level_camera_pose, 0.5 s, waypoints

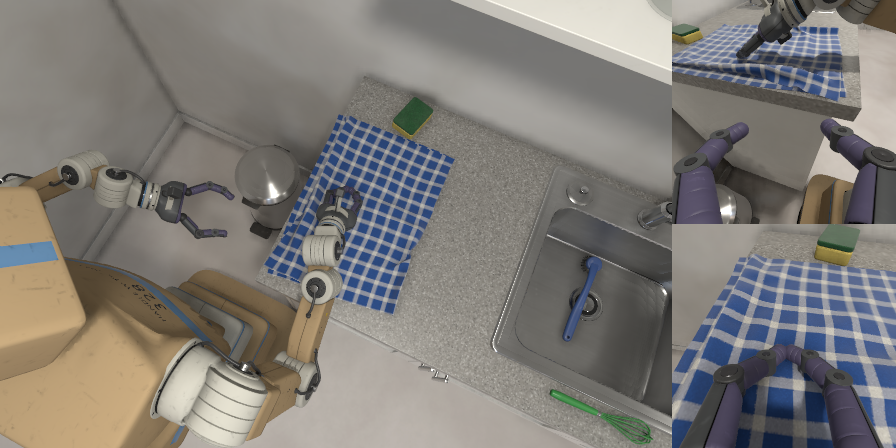R 41 1032 400, 25 57 78, 95 0 -31, 0, tips 0 -4 146, 0 7 148. L -244 981 322, 88 47 -9, -10 0 -99, 72, tips 0 45 146, 0 -44 147. Camera 1956, 1 96 29, 100 -1 0
R510758350525557578595500469000t500500500i500500500 L439745330588547491490500401072t500500500i500500500

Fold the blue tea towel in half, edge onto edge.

R505758352524557578595501470000t500511495i500483492 L439745331588547491490500401073
